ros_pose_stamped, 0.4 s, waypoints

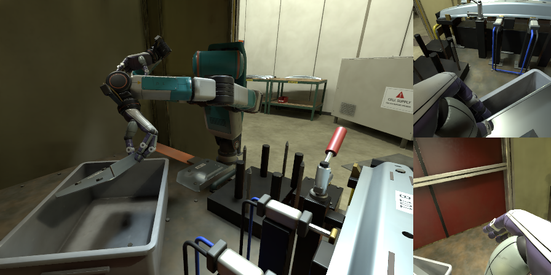R 518 -136 434, 56 50 -66, 73 -67 11, 93, tips 15 -10 122, 21 103 119, 4 105 123, -13 105 119, -28 102 98. L 735 206 230, 51 16 -85, 57 -80 19, 1, tips 15 -39 122, 21 -53 121, 4 -57 123, -12 -57 117, -28 -54 107. Camera 1002 696 468, -71 -62 -33, -65 76 -1
right_pose: {position: {x: 0.5183, y: -0.1359, z: 0.4336}, orientation: {x: -0.824, y: -0.387, z: -0.397, w: 0.119}}
right_gripper: {position: 0.0931}
right_thumb: {thumb_x: 0.0149, thumb_y: -0.0097, thumb_z: 0.1220}
right_index: {index_x: 0.0213, index_y: 0.1034, index_z: 0.1191}
right_middle: {middle_x: 0.0040, middle_y: 0.1051, middle_z: 0.1229}
right_ring: {ring_x: -0.0125, ring_y: 0.1054, ring_z: 0.1195}
right_little: {little_x: -0.0284, little_y: 0.1015, little_z: 0.0984}
left_pose: {position: {x: 0.7351, y: 0.2059, z: 0.2300}, orientation: {x: 0.908, y: 0.314, z: 0.276, w: 0.009}}
left_gripper: {position: 0.0011}
left_thumb: {thumb_x: 0.0153, thumb_y: -0.0391, thumb_z: 0.1215}
left_index: {index_x: 0.0205, index_y: -0.0533, index_z: 0.1206}
left_middle: {middle_x: 0.0037, middle_y: -0.0570, middle_z: 0.1229}
left_ring: {ring_x: -0.0116, ring_y: -0.0566, ring_z: 0.1174}
left_little: {little_x: -0.0277, little_y: -0.0539, little_z: 0.1070}

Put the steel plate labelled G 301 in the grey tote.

right_pose: {position: {x: 0.5179, y: -0.1360, z: 0.4313}, orientation: {x: -0.824, y: -0.387, z: -0.397, w: 0.120}}
right_thumb: {thumb_x: 0.0148, thumb_y: -0.0097, thumb_z: 0.1220}
left_pose: {position: {x: 0.7400, y: 0.2011, z: 0.1637}, orientation: {x: 0.905, y: 0.345, z: 0.249, w: 0.036}}
left_gripper: {position: 0.0000}
left_thumb: {thumb_x: 0.0225, thumb_y: -0.0724, thumb_z: 0.1008}
left_index: {index_x: 0.0201, index_y: -0.0451, index_z: 0.1173}
left_middle: {middle_x: 0.0047, middle_y: -0.0469, middle_z: 0.1189}
left_ring: {ring_x: -0.0113, ring_y: -0.0531, ring_z: 0.1162}
left_little: {little_x: -0.0277, little_y: -0.0520, little_z: 0.1070}
